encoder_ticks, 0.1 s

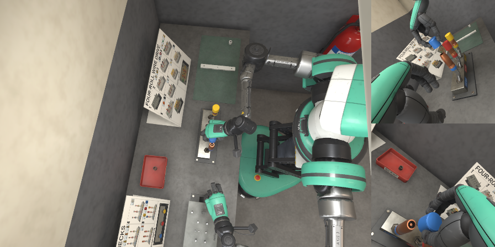R joints 91 12 -77 103 51 -100 83, 460 82 242, 0 0 -100, 100 0 0, 26, tips 15 25 124, 24 65 125, 7 66 125, -10 42 56, -22 41 52. L joints 17 100 -24 106 160 -55 -87, 418 305 208, 14 -38 -91, -32 86 -41, 37, tips 15 -21 124, 24 -73 125, 6 -73 125, -10 -41 66, -21 -40 59. Torso joints 282. Base. Camera 493 336 1281, 8 -28 -96, -99 -13 -5
3086,2188,1170,3220,2631,912,2988,26,15,25,124,24,65,125,7,66,125,-10,42,56,-22,41,52,2244,3184,1770,3255,3871,1422,1055,37,15,-21,124,24,-73,125,6,-73,125,-10,-41,66,-21,-40,59,282,0,0,2048

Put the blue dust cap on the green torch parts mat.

3088,2280,1187,3284,2655,918,2962,10,17,45,118,23,55,122,6,56,121,-10,42,56,-21,41,52,2247,3188,1771,3256,3874,1422,1056,37,15,-21,124,24,-73,125,6,-73,125,-10,-41,65,-21,-39,59,279,0,0,2048
